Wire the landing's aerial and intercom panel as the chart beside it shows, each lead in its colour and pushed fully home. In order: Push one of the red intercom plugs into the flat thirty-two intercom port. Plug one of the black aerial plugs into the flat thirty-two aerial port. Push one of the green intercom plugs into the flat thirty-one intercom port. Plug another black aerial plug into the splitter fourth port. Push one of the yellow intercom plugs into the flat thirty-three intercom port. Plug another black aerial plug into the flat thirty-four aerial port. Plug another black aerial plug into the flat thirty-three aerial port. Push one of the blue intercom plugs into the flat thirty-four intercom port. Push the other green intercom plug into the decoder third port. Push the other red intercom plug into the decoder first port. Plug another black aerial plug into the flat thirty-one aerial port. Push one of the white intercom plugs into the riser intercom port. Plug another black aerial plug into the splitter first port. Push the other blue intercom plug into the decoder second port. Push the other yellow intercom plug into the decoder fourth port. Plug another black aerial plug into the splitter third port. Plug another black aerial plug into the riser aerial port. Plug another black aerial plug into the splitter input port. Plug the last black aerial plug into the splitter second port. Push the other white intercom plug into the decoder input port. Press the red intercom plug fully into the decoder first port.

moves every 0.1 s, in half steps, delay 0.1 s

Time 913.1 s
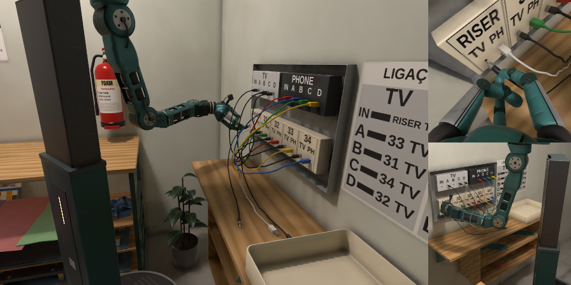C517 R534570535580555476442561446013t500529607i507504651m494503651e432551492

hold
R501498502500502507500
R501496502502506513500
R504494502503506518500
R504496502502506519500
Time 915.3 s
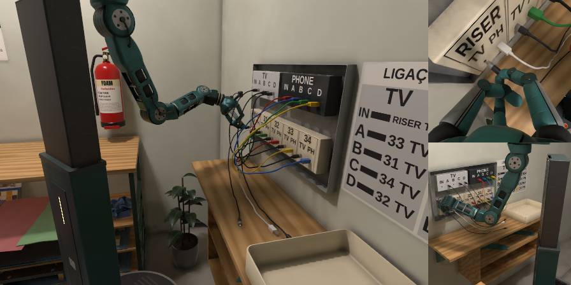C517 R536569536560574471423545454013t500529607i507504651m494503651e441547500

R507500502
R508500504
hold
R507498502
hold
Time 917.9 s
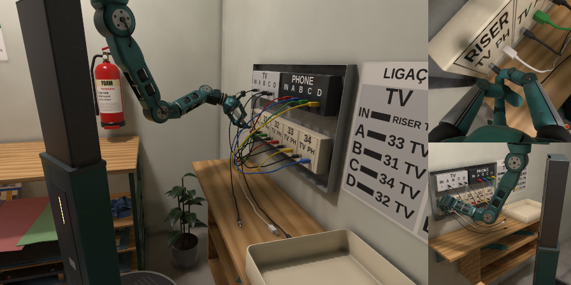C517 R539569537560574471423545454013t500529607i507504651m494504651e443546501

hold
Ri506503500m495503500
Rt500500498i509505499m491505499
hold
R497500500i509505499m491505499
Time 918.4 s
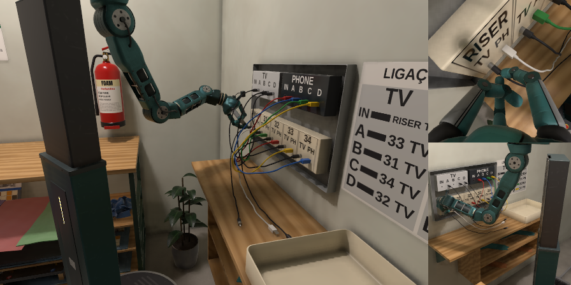C517 R538569537560574471423545454023t500529605i513508650m488507650e443546501

Ri506503502m494504502
Ri502501502m497502502
Rt500500501
Rt500500502i499499501m501500501
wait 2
R477488500504498489500
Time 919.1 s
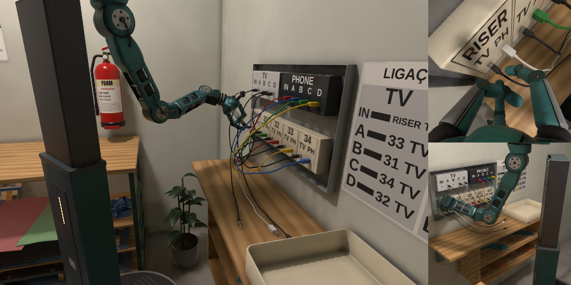C517 R538569537560574471423545454030t500530606i518510652m483510652e443546501

R452480496506496478500
R426490475509498476500
R418506451510504477500
R426526425508510484500
R442542409504512492500
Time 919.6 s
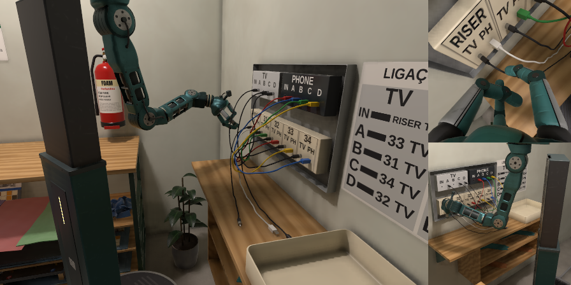C517 R523568531572565476432560458030t500529607i518510652m483510652e425553486

R454554402502516496500
R462556399499518498500
R466552395497522500500
R472544393496524498500
R487538390496528495500
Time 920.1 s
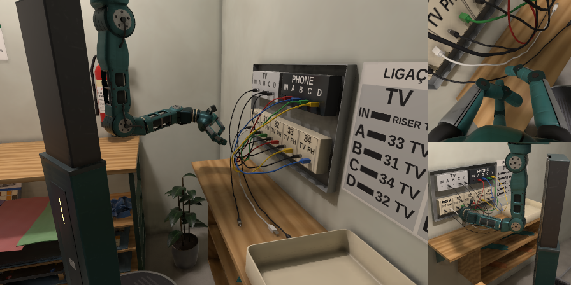C517 R512581504570563465428562469030t500530607i518510652m483510652e411553471

R502532386498532494500
R511528384501536492500
R512526383504538492500
R515530384507540490500
R517534382510540490500
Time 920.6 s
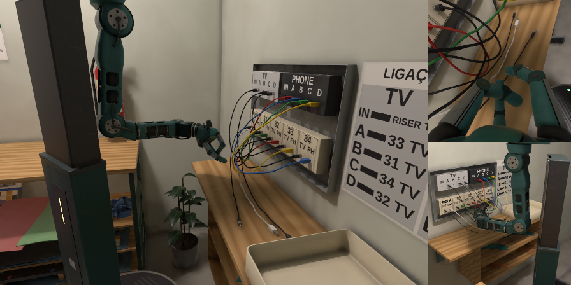C517 R512589473560560446426567493030t500529607i518510652m483510652e408553473

R521540384513540488500
R524546389518540487500
R526554395524538485500
R526560401528538484500
R518560417530534483500
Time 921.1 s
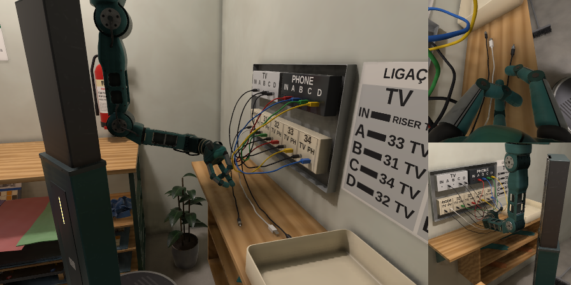C517 R517602443546563438438573529030t500529607i518510652m483510652e420553478

R512554436531532484500
R509540458528524487500
R508524474522518489500
R503512488512510493500
hold
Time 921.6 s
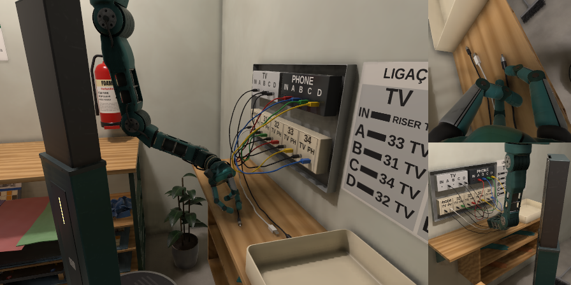C517 R519613430541572444457570558030t500530607i518510652m483510652e430552477

hold
hold
R501498502
hold
Re493514500
Re488526501
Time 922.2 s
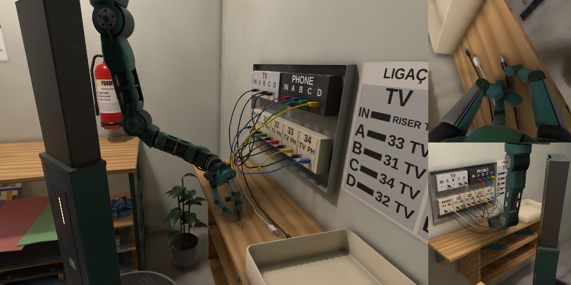C517 R520613430541572444458569558030t500530607i518510652m483510652e430553477

Re486532501
Re486534501
R500498500e486538501
Re486542501
Re486544501
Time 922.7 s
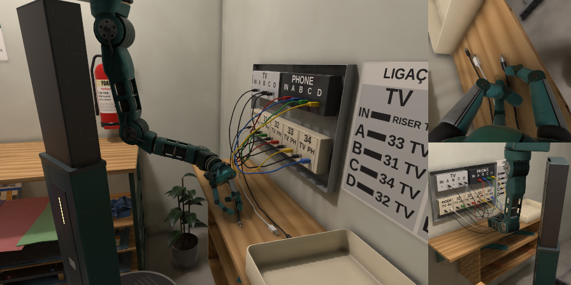C517 R519613430541572444458569559030t500530607i518510652m483510652e426563477

Re488544501
Re490542500
Re493542500
Re493540500
Re496534501
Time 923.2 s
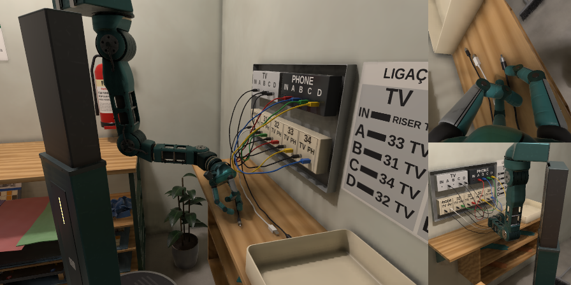C517 R519613430541572444458569558030t500529607i518510652m483510652e423574477

Re497528500
R500502500e498524501
Re500518500
hold
hold
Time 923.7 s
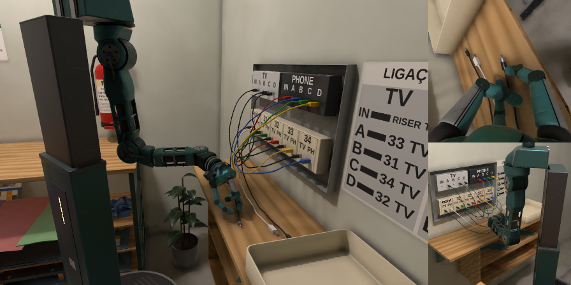C517 R519613430541572444458569559030t500529607i518510652m483510652e422579477

hold
hold
R507506490500502500500
R512514483498504501500
R512522486
R507528492
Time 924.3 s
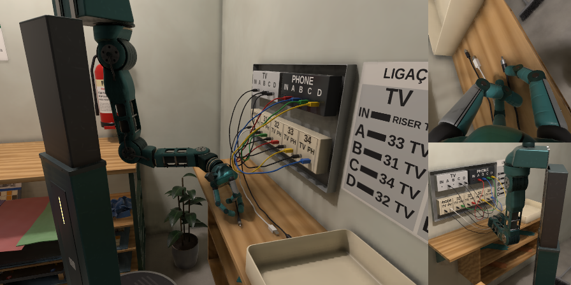C517 R521615428540572443458569559030t500530607i518510652m483510652e426579477

R502528496
R499526498
R498518501
Ri501501502m498501502
R498514501501500502500i503502503m496503503
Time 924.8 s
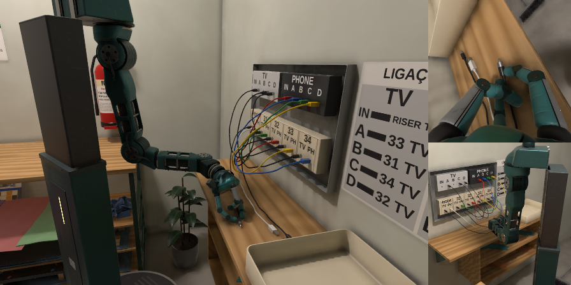C517 R522619427540571443459570558026t500529607i515509651m485509651e427579477

Ri505503504m494504504
Ri491495500m507496501
Ri484491492m516491492
Ri486492492
Ri493496496m507496495
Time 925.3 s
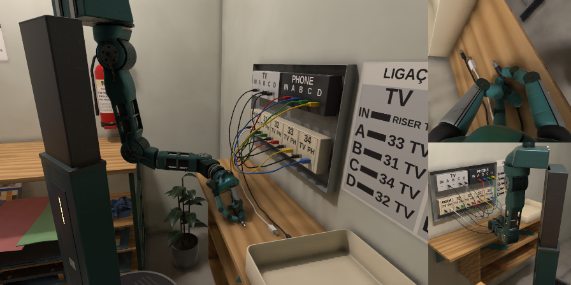C517 R521620427540571443459570558016t500529607i509505651m491505651e427579477

Ri495498498m505498497
Rm504498498
Rt500500498i496498498
hold
hold
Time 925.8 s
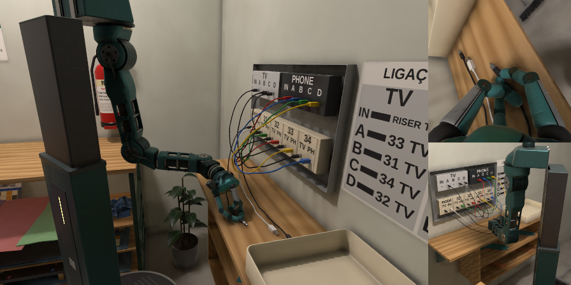C517 R522620427540571443459570558017t500529606i509505650m491505650e427579477

hold
hold
R499502498
R500494500
R500484500t500500502
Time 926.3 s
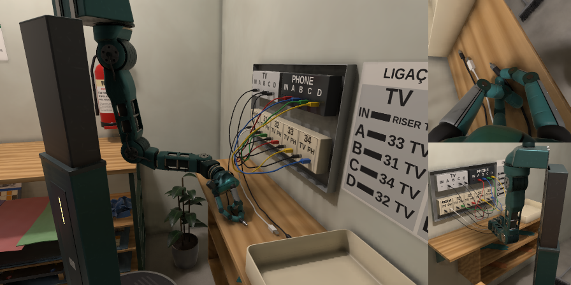C517 R521619427540572443459570559017t500529605i509505650m491505650e426579477

R500474500i492495496m508495496
R498466501i490494494m510494494
R498464501t500500499i489493494m511493494
R500476500t500500498i488493493m512493493
Ri487493493
